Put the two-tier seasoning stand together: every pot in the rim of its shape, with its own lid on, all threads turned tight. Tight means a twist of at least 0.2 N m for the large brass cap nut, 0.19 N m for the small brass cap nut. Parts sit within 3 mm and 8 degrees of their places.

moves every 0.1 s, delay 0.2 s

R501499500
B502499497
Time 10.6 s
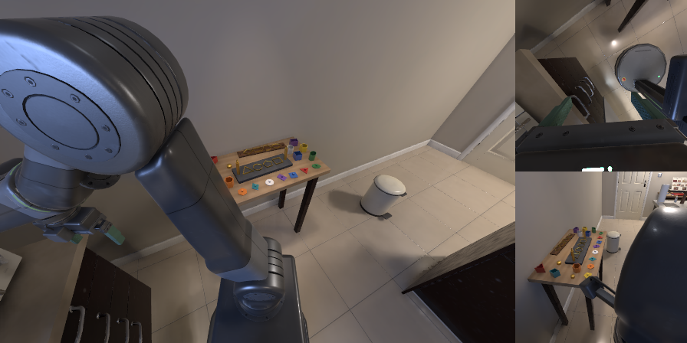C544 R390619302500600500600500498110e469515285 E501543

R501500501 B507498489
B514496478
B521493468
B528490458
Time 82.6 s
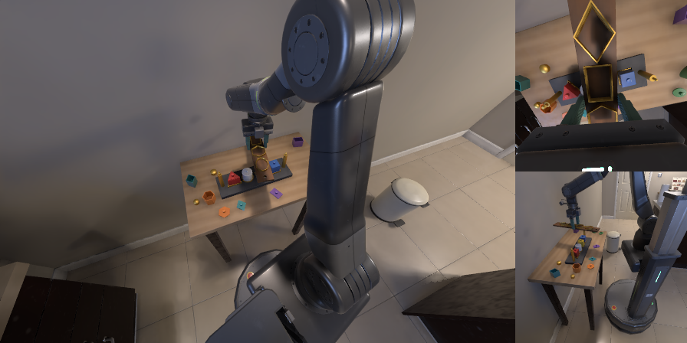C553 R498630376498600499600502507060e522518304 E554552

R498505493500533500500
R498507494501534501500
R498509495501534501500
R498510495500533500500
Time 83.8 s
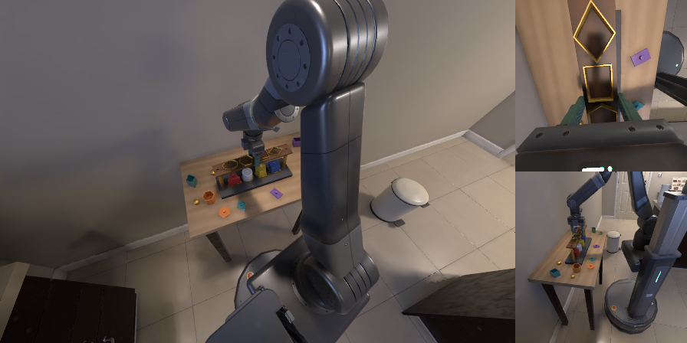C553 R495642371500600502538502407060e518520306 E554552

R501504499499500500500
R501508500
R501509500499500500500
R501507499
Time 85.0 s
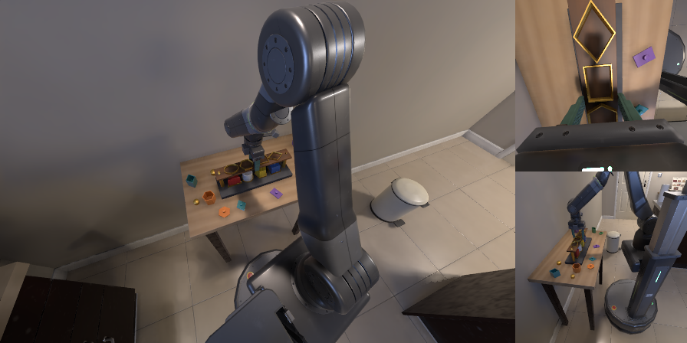C553 R495649371500600500537500407060e516523310 E554552

R501501499500500500512
hold
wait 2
R499492500500499500500
R495478500500497500500
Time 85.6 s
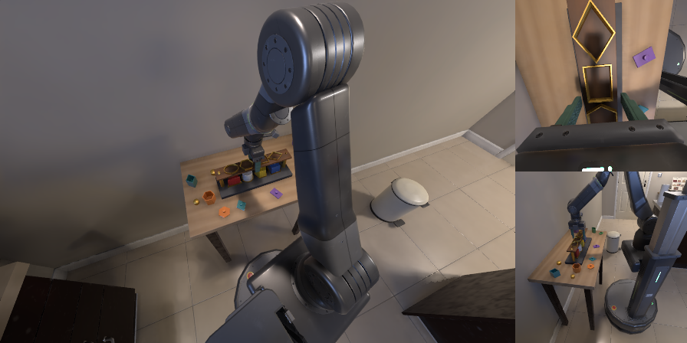C553 R495650371500600500537500407072e515523310 E554552

R484469502500490500500
R468468504500480500500
R455476506500471500473
R449489506500467500500
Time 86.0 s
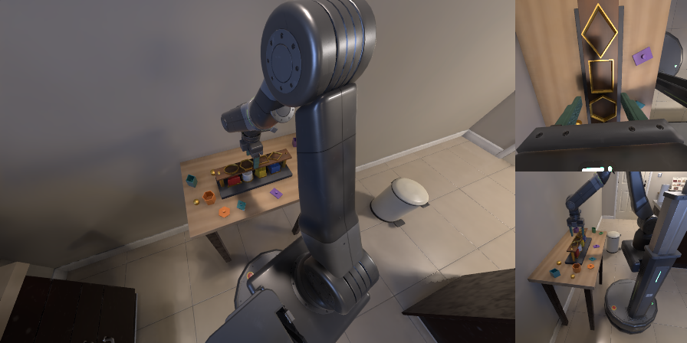C553 R490640372500600500547500412072e515521306 E554552

R448503507500466500500
R448513507500466500500
R450522507500468500500
R454530506500470501500
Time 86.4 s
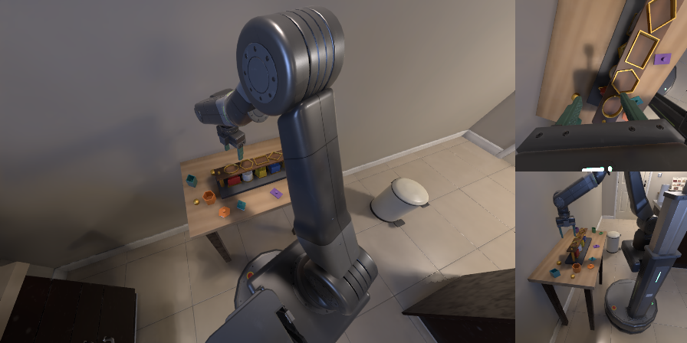C553 R468638375500600500583500444051e504527309 E554552

R460540505500474501500
R467549504500478501500
R477550503500484501500
R488544502500492501500
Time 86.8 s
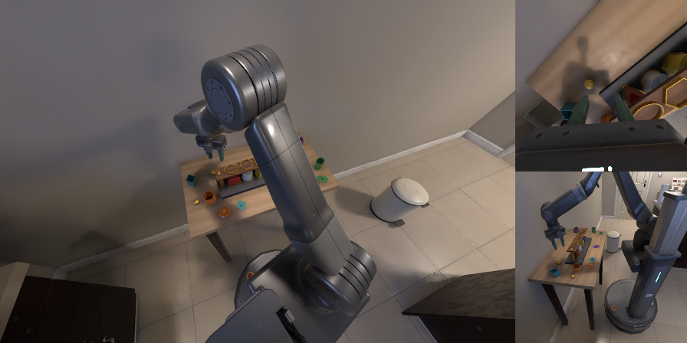C553 R449652377501600500599499483045e489541316 E554552

R496530501501497501500
R500513500
R502502500500500500500
R502499500
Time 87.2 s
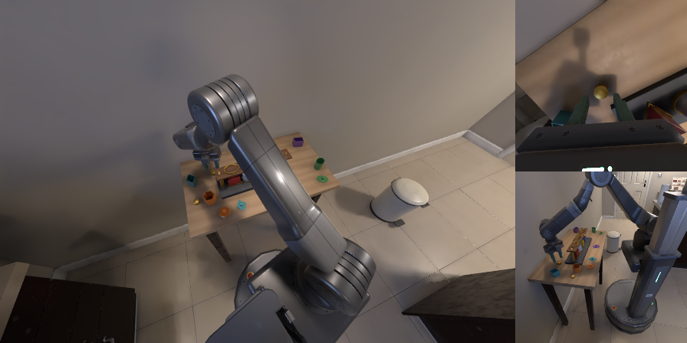C553 R444669378500600500600500495045e484549320 E554552

hold
R501502500
R501508501500499501500
R501512502
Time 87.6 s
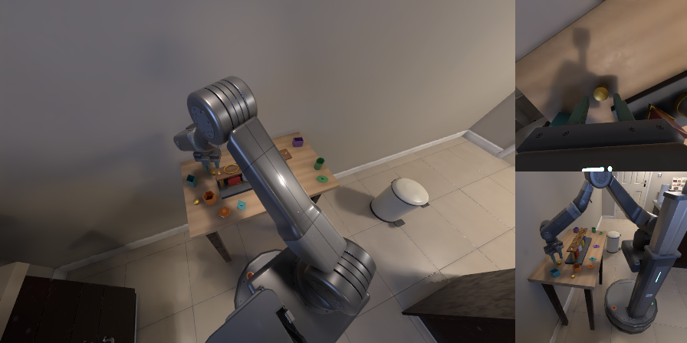C553 R444669378500600500600500495045e483549320 E554552

R501511501
R501508500
hold
hold
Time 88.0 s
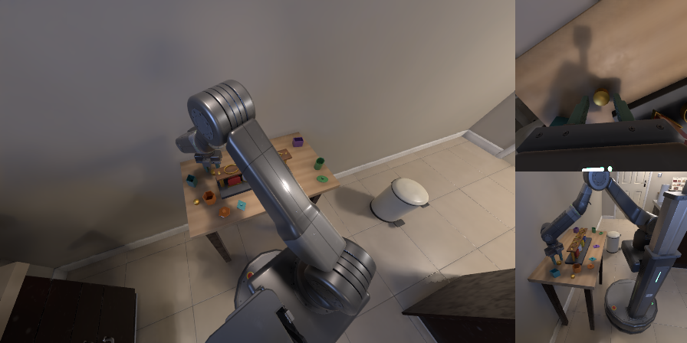C553 R444673378500600499600500496045e482552322 E554552

R501499500500500500460
R501499500500500500460
R501499500500500500460
R502499499500500500463
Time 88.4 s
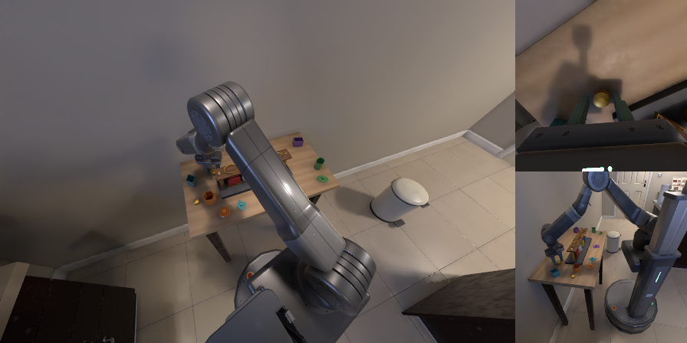C553 R444674378500600499600500496037e482552322 E554552

hold
R501499500
hold
hold
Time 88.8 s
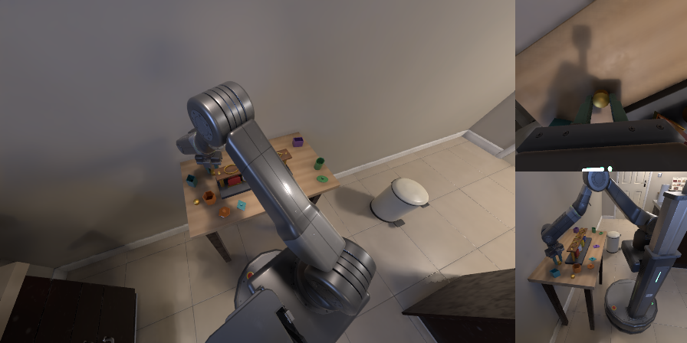C553 R444674378500600499600500496031e482552322 E554552

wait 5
R502499500
hold
hold
hold
R502490498501493500500
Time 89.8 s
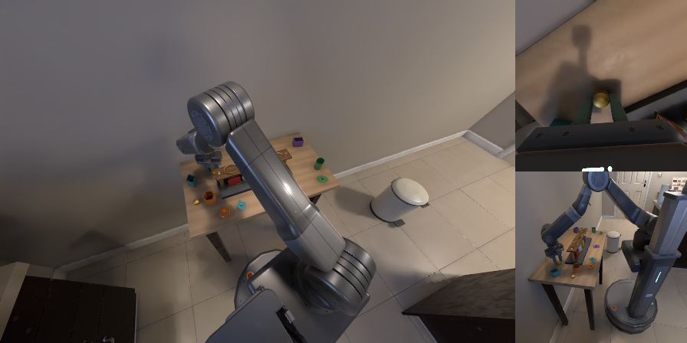C553 R444674378500600499600500496031e482552322 E554552

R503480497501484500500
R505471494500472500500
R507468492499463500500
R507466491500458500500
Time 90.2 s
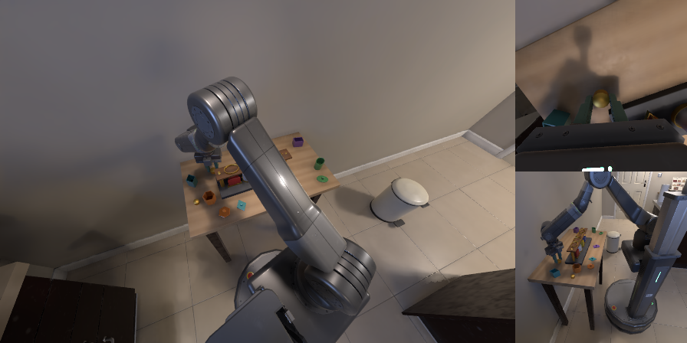C553 R445667377500600500598500519031e485547319 E554552

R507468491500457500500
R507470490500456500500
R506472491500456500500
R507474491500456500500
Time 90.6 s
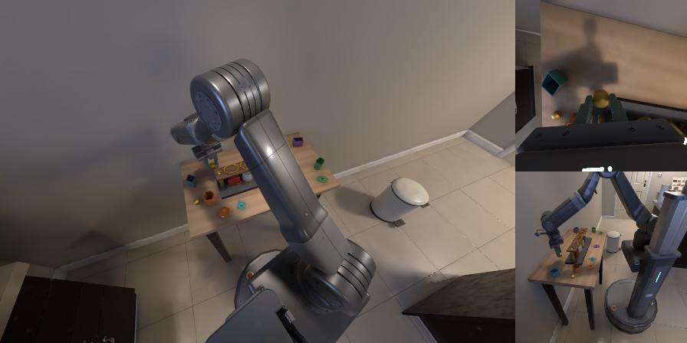C553 R447654374500600500568500574031e490538313 E554552

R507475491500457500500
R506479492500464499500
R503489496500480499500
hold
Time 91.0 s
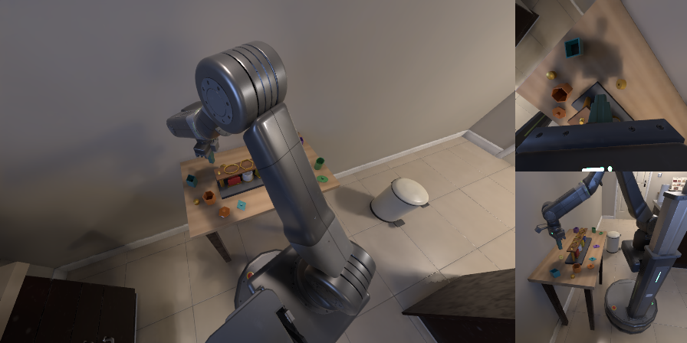C553 R449643370500600500514500599000e495532308 E554552

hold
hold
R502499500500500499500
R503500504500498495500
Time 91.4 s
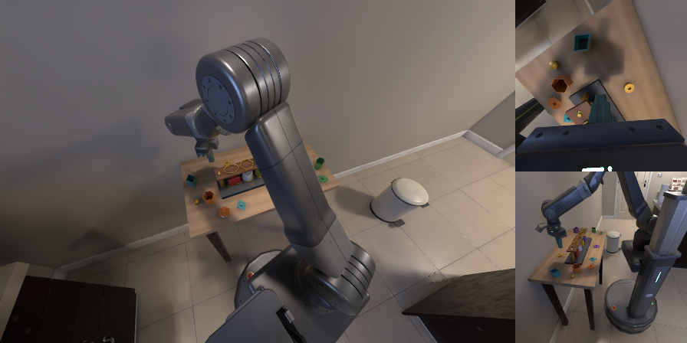C553 R450643370500600500508500600000e495532308 E554552

R505501509501497491500
R506501514501496486500
R508502516501495483540
R508505518500494481540
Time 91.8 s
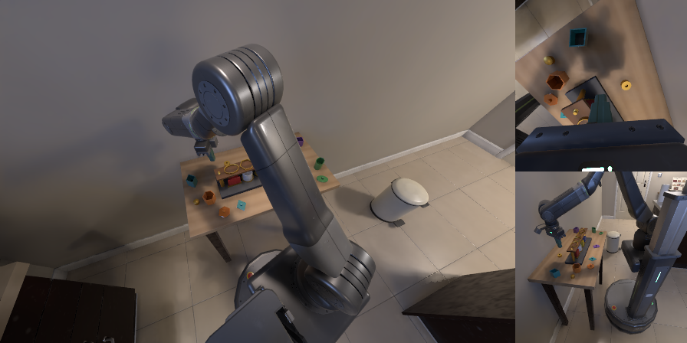C553 R451643373513599501504498600000e491536310 E554552

R509507519501493480540
R509510519501493479540
R509512519501493479520
R509518520501493479500
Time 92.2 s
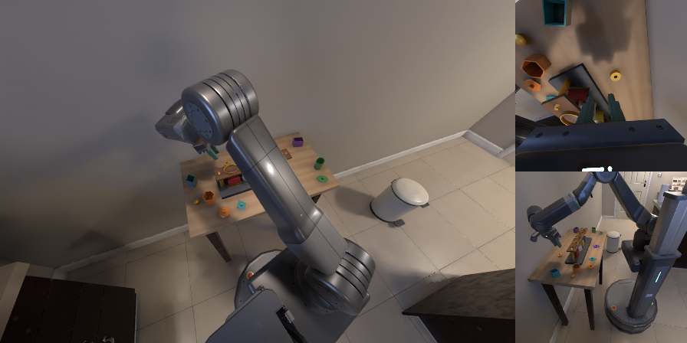C553 R454646381541591505494498600044e482548316 E554552

R509523519501494480500
R507529516501495484500
R505531512501496489500
R504530507501497493500
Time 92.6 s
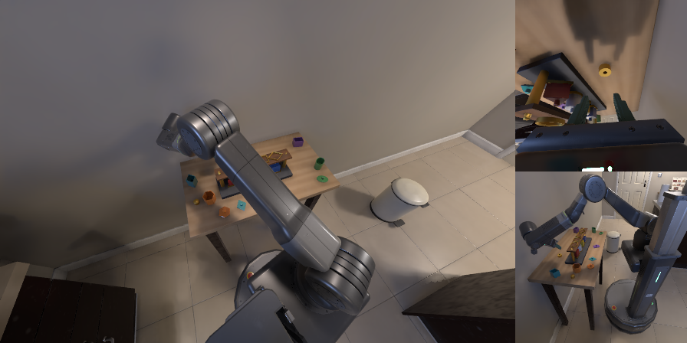C553 R457656389564576510485500599045e472566323 E554552

R503526503
R502515501500500499500
R501505500500500500500
hold
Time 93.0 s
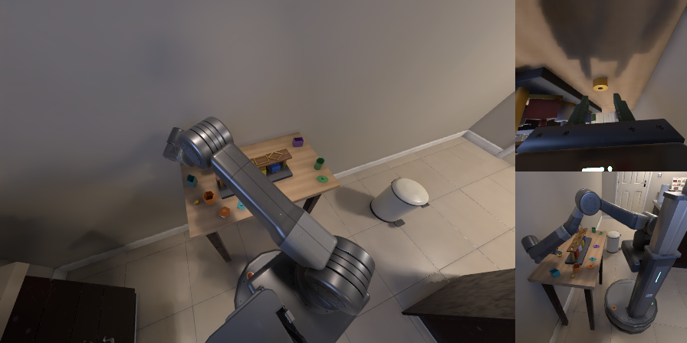C553 R458666391569571512482501598045e469576325 E554552

hold
R504505500500500499500
R506511501
R506513501
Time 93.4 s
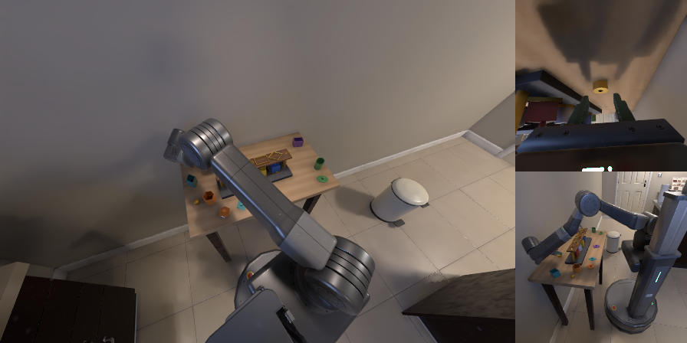C553 R458667391569571512482501598045e468577326 E554552

R505512500
R504509500
R503506500
R502502500501500500500
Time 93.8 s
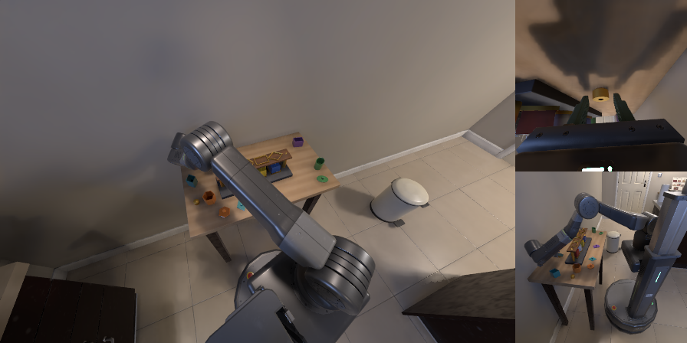C553 R460673392570571512482501598045e468580327 E554552

hold
hold
R501500500500500500460
R501500500500500500460
R502500499500500500460
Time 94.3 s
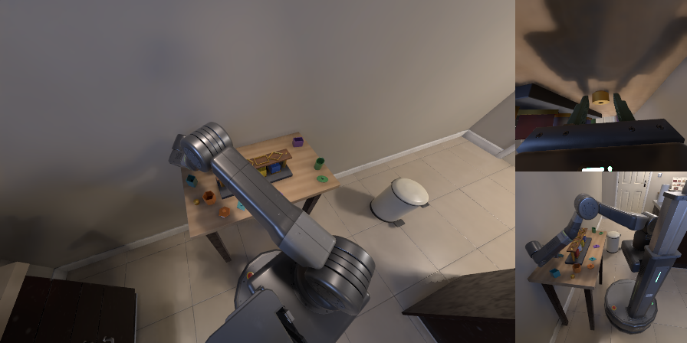C553 R460673392570570513482500598045e468580327 E554552

R502499499
R501499500500500500470
R501499500
hold
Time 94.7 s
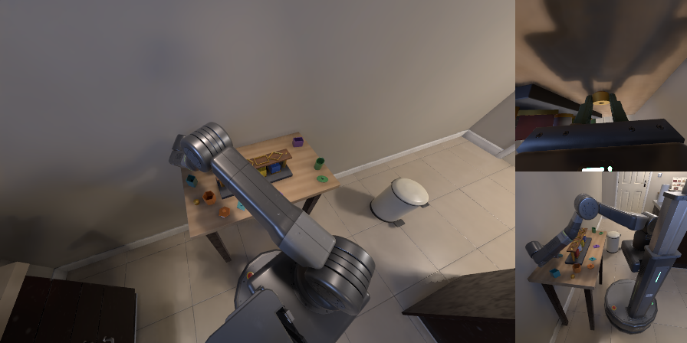C553 R460674392570570513482500598031e468580327 E554552

hold
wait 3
R501495500
R501491500
R501485500
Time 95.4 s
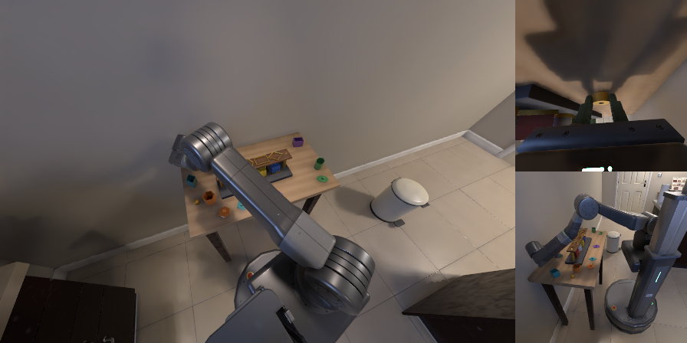C553 R460673392570570513482500598031e468580327 E554552

R501482499499500501500
R501488500498499506500
R501497500497499512500
R501501501497499516500
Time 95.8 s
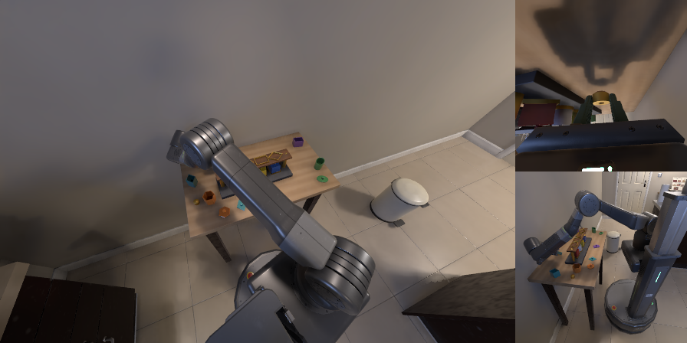C553 R460668392568573512482501598031e470574326 E554552

R500502501496499518500
R500502501495499520500
R500502501495499522500
R499501500495499523500
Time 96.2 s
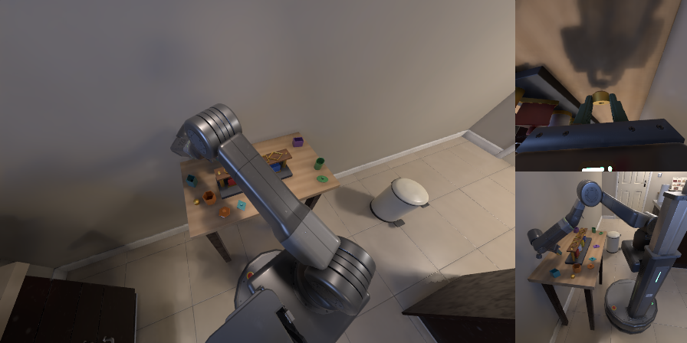C553 R460669392547588508480502598031e477564327 E554552

R499501500494499524500
R499500501494498524500
R499500501494498525500
R498500500494499525500
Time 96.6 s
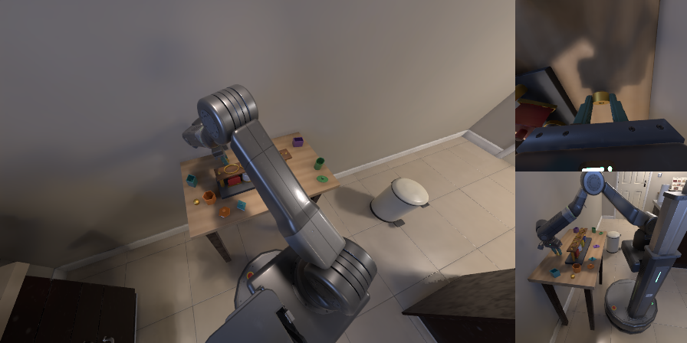C553 R459670393514599501477503597031e487555329 E554552

R498499500494499525500
R498498501494499524500
R499498500494498524500
R499499500494498523500
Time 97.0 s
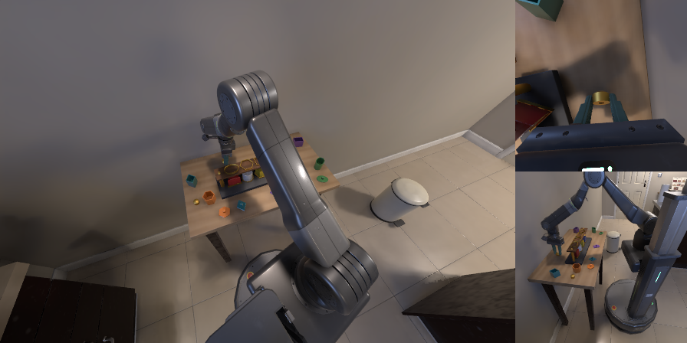C553 R457670393478597492474502597031e497551333 E554552

R500498500494499522500
R500498500495499521500
R500498500495498520500
R499500499495498518500
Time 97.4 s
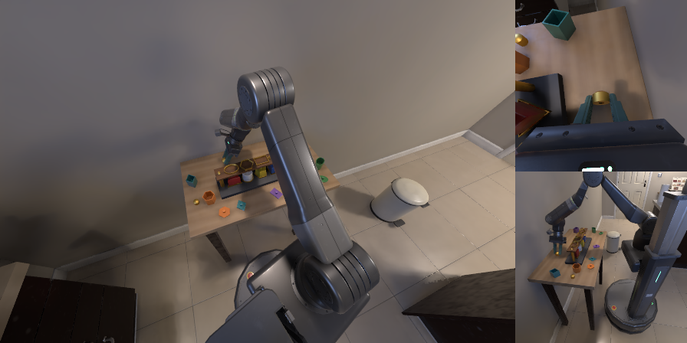C553 R457669393449584484472501596031e506552340 E554552

R500501499496499515500
R500501499498499509500
hold
hold
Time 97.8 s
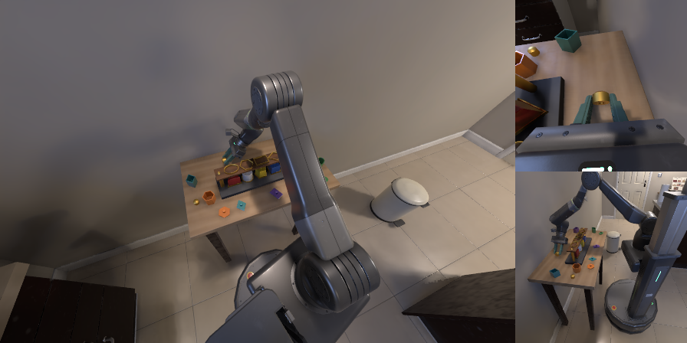C553 R456670393433571479470500595031e511557345 E554552

hold
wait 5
R500503499
R500506499
R500507499
